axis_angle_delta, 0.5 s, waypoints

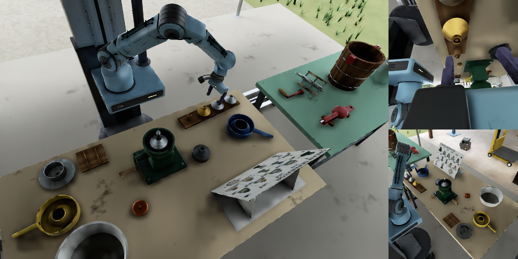R 373 374 141, 5 -31 -95, 99 17 0, 72. Base. Camera 1032 -191 973, -48 36 -80, 50 86 9

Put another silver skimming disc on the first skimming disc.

position: -3.1 8.3 -7.5; rotation: 0.93 -0.35 0.08 0.2
